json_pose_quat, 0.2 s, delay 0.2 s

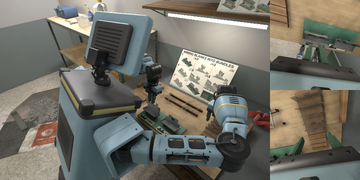R 555 -303 109, -1 1 -100, 12 -99 -1, 77. L 380 27 147, -12 -1 -99, 11 -99 -1, 19. Base. Camera -70 -578 800, 39 70 -60, 83 -55 -10
{"right": {"position": [0.555, -0.303, 0.109], "rotation": [0.005, -0.998, -0.062, 0.003], "gripper": 0.077}, "left": {"position": [0.380, 0.027, 0.147], "rotation": [0.000, 0.997, 0.056, -0.061], "gripper": 0.019}, "base": [0.000, 0.000, 0.000]}

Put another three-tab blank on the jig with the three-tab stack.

{"right": {"position": [0.557, -0.305, 0.086], "rotation": [0.003, -0.998, -0.062, 0.002]}, "left": {"position": [0.381, 0.025, 0.123], "rotation": [0.003, 0.997, 0.056, -0.061], "gripper": 0.000}}
